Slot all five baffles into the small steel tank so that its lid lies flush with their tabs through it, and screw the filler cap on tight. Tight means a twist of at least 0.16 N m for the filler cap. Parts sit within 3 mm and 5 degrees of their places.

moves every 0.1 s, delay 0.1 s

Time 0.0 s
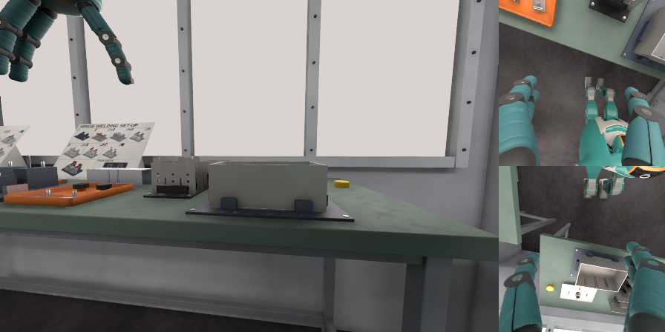C504 R537456289500600500401500484126t500425646i512574647m488574647e605419264 L434470312501600501599499515126t500575645i512426647m488426647e387427256 E492504

hold
B504498498
B513493494
B525487489
B537481484
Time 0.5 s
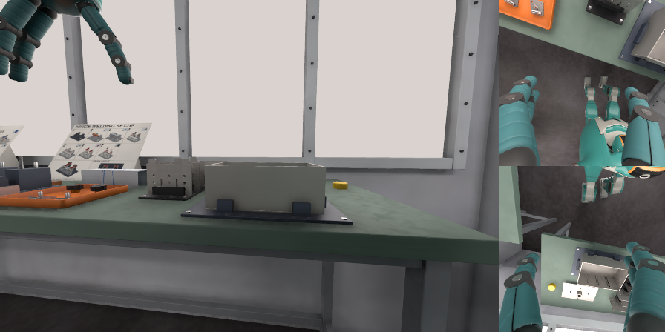C504 R537456289500600500401500484126t500425646i512574647m488574647e605419264 L434470312501600501599499515126t500575645i512426647m488426647e388427257 E492504

B546477480
B552474477
B553473476
B550474477
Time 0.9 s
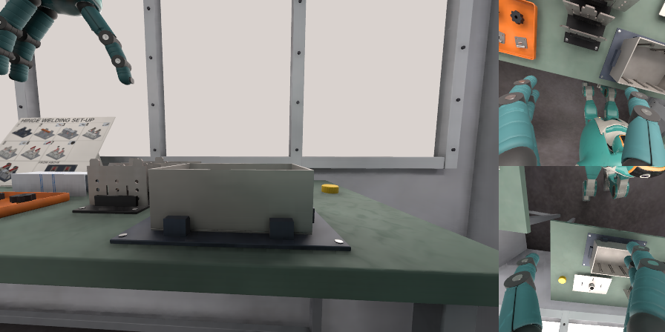C504 R537456289500600500401500484126t500425646i512574647m488574647e605419264 L434470312501600501599499515126t500575645i512426647m488426647e388427256 E492504

B545477480
B537481483
B526486488
B514493494
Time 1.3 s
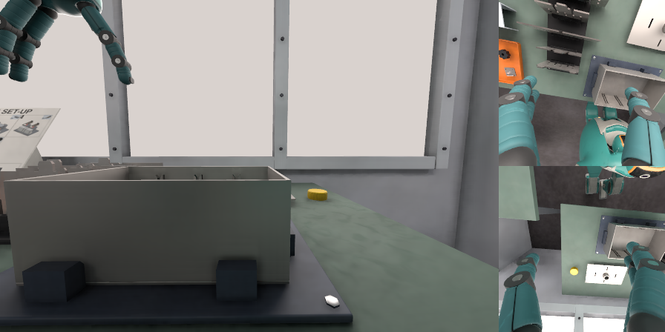C504 R537456289500600500401499484126t500425646i512574647m488574647e604419262 L434470313501600500599499515126t500575645i512426647m488426647e387427253 E492504

hold
hold
hold
hold
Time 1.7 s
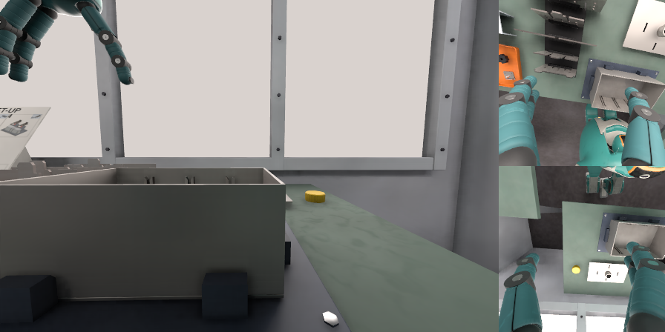C504 R537456289500600500401500484126t500425646i512574647m488574647e605419264 L434470312501600501599499515126t500575645i512426647m488426647e388427256 E492504

hold
hold
hold
E502500
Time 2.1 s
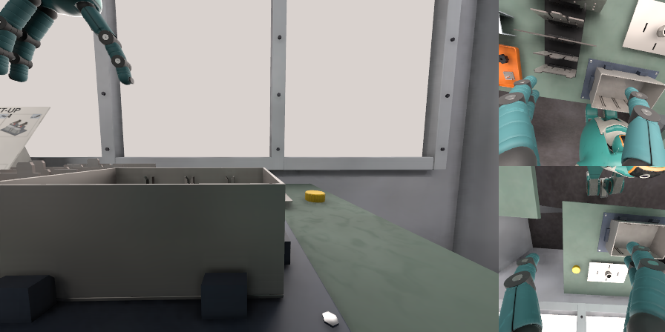C504 R537456289500600500401500484126t500425646i512574647m488574647e605419264 L434470312501600501599499515126t500575645i512426647m488426647e387427256 E492504

E518500
E544500
E567500
E572500
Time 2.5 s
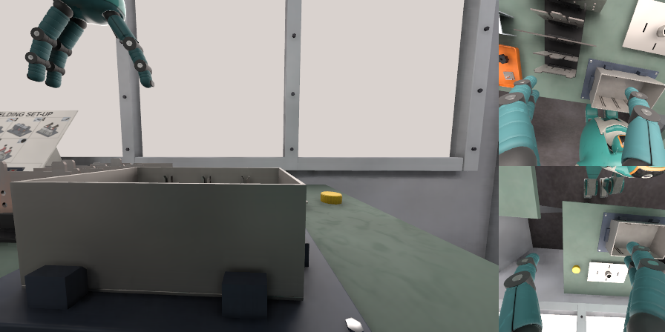C504 R544456284500600500400500495126t500425646i512574647m488574647e608419252 L444470319501600500600499504126t500575645i512426647m488426647e391427267 E498504

E555500
hold
hold
hold
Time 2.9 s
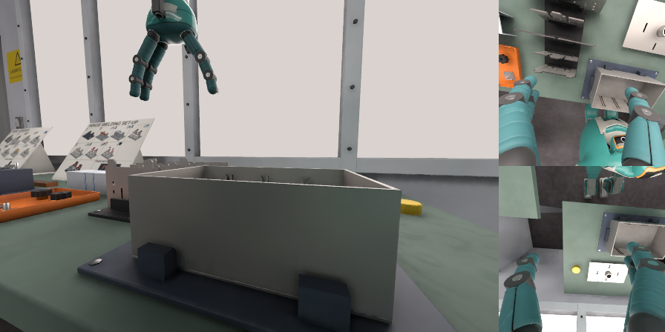C504 R555456274500600500401500516126t500425646i512574647m488574647e611419228 L465470329501600500598499482126t500575645i512426647m488426647e403427290 E510504

hold
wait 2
R506500498 L498502501500506500500t500498500i500502500m500502500
R513500496 L495504503500512500500t500490500i500510500m500510500
R516500495 L494505503500516500500t500488500i500512500m500512500
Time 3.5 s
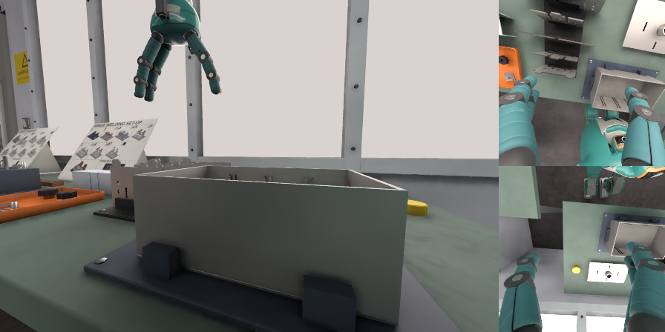C504 R557456273500600500402500518126t500425646i512574647m488574647e612419226 L466470330501600500597499477126t500575646i512426647m488426647e403427292 E511504

R514500495 L494505503500518500500t500489500i500511500m500511500
R508500497 L493505504500518500500t500492500i500511500m500511500
L493506504500518500500t500493500i500511500m500511500
R500500500 L493505504500519500500t500494500i500511500m500511500
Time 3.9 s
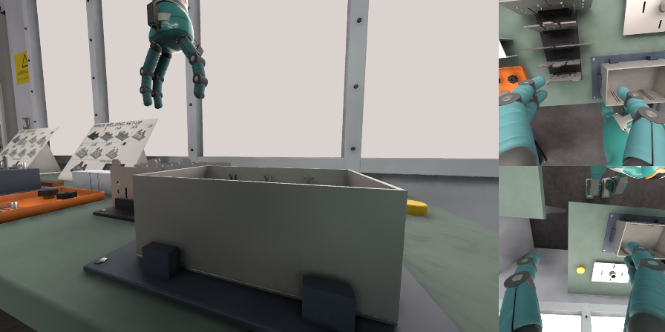C504 R562456271499600500402499518126t500425646i512574647m488574647e615422223 L464472331501600500590499456107t500563646i512439647m488439647e401430292 E511504

L493506504500519500500t500494500i500511500m500511500
L493505504500518500500t500494500i500511500m500511500e496503499
L493505504500518500500t500493500i500511500m500511500e497502499
L493505504500518500500t500492500i500511500m500511500e496503499
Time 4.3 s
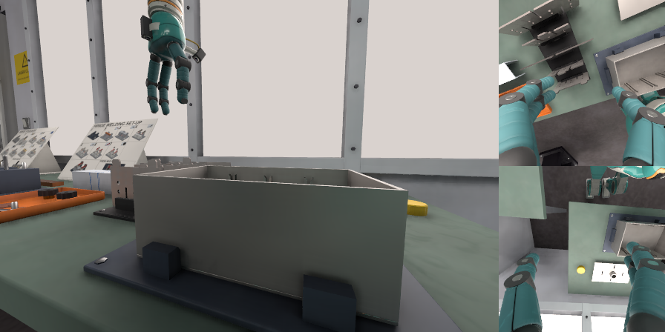C504 R563456271500600500402500518126t500425646i512574647m488574647e615422223 L460475333501600500571499430084t500554646i512453647m488453647e399432292 E511504

L493506504500518500500t500491500i500512500m500512500
L494506503500519500500t500491500i500512500m500512500
L493506503500519500500t500491500i500512500m500512500
L493505504500518500500t500491500i500513500m500513500
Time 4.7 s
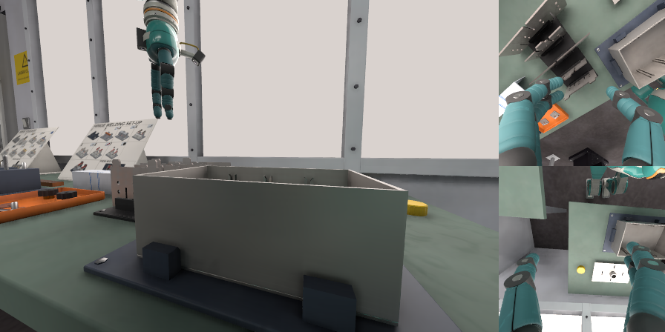C504 R563456271500600500402500518126t500425646i512574647m488574647e615422223 L457477335501600500549500413061t500545646i512466647m488466647e398434292 E511504

L493505504500518500500t500489500i500513500m500513500
L493506504500518501500t500488500i500508500m500508500
L493506504500519501500t500487500i500506500m500506500
L494508504500519500500t500487499i500504499m500504499
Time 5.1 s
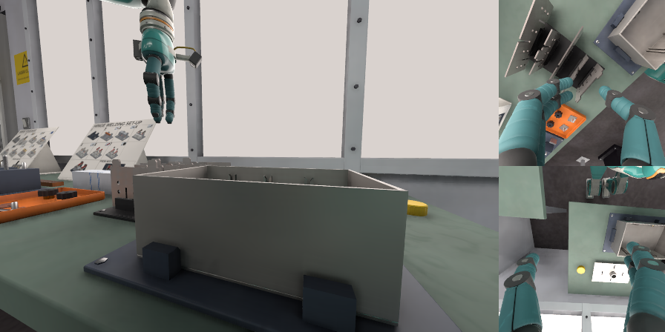C504 R563456271500600500402500518126t500425646i512574647m488574647e615422223 L454480336500600500522500403036t500533646i512480647m488480647e396437292 E511504

L494509504500518500500t500495499i500502499m500502499
L493510503500518500500t500492497i500508497m500508497e496502498
L493511503500518500500t500497500i500501500m500501500
L493515503500518500500t500496501
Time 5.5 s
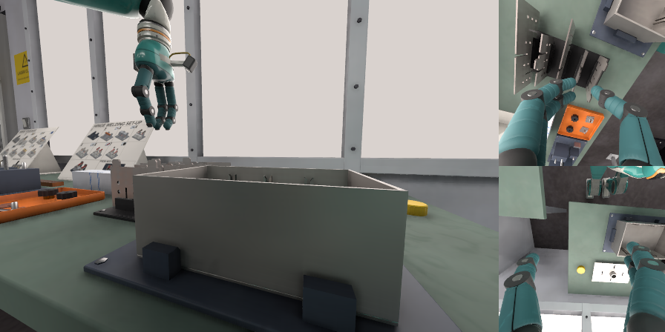C504 R563456271500600500402500518126t500425646i512574647m488574647e615422223 L451484338500600500494500400021t500522645i512484646m488484646e394439292 E511504

L494520503499517500500t500498501
L496521503500512500500t500495498i500503499m500503499
L498519502500506500500t500498500i500499500m500499500
L499511500500502500500
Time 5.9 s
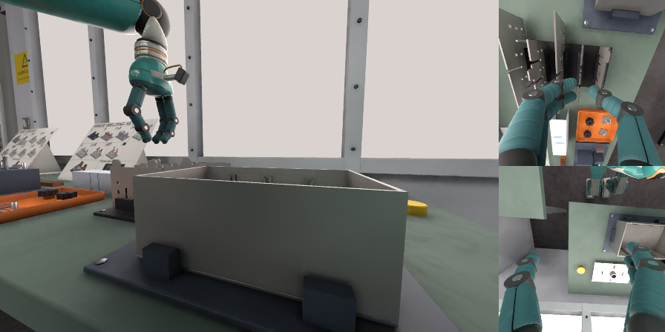C504 R563457271500600500402500518126t500425646i512574647m488574647e615422223 L449491339500600500472500404016t500518645i512485646m488485646e392442292 E511504

Li500498501m500498501
hold
hold
L501507501
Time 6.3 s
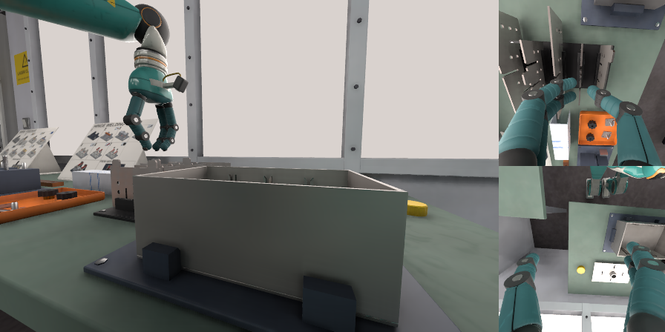C504 R563457271500600500402500518126t500425646i512574647m488574647e615422223 L449495340500600500469500405016t500517645i512484647m488484647e392443292 E511504

L501515503
L501520503
L501521501
L500519500
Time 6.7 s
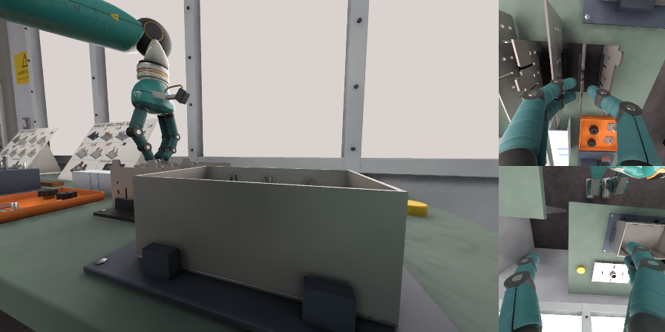C504 R563457271500600500402500518126t500425646i512574647m488574647e615422223 L449500340500600500469500405016t500517645i512484647m488484647e392445293 E511504

L500515500
L500509500
hold
hold
